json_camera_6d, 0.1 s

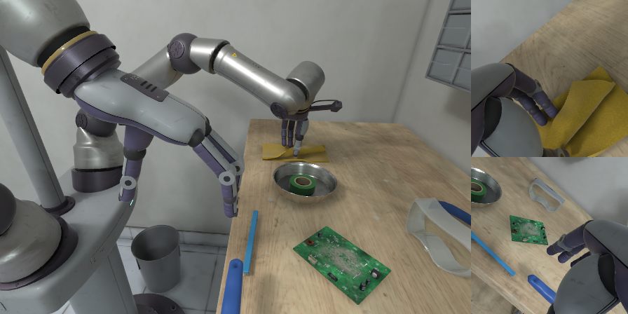R -70 42 312, 0 88 47, 100 -1 2, 106, tips 16 -12 136, 28 115 137, 5 116 138, -18 116 134. L 183 -30 779, 0 88 47, -10 47 -88, 41, tips 16 -22 137, 25 -80 138, 6 -79 138, -14 -78 134. Camera 372, 0 -88 -47
{"right": {"position": [-0.070, 0.042, 0.312], "rotation": [-0.019, -0.471, 0.882, 1.000, -0.009, 0.017], "gripper": 0.106, "thumb": [0.016, -0.012, 0.136], "index": [0.028, 0.115, 0.137], "middle": [0.005, 0.116, 0.138], "ring": [-0.018, 0.116, 0.134]}, "left": {"position": [0.183, -0.030, 0.779], "rotation": [0.995, 0.046, -0.084, -0.096, 0.466, -0.879], "gripper": 0.041, "thumb": [0.016, -0.022, 0.137], "index": [0.025, -0.080, 0.138], "middle": [0.006, -0.079, 0.138], "ring": [-0.014, -0.078, 0.134]}}

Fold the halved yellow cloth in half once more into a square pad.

{"right": {"position": [-0.070, 0.042, 0.312], "rotation": [-0.019, -0.471, 0.882, 1.000, -0.009, 0.017], "gripper": 0.106, "thumb": [0.016, -0.012, 0.136], "index": [0.028, 0.115, 0.137], "middle": [0.006, 0.116, 0.138], "ring": [-0.018, 0.116, 0.134]}, "left": {"position": [0.183, -0.030, 0.779], "rotation": [0.995, 0.046, -0.084, -0.096, 0.466, -0.879], "gripper": 0.042, "thumb": [0.017, -0.022, 0.136], "index": [0.025, -0.080, 0.138], "middle": [0.005, -0.081, 0.138], "ring": [-0.014, -0.080, 0.134]}}
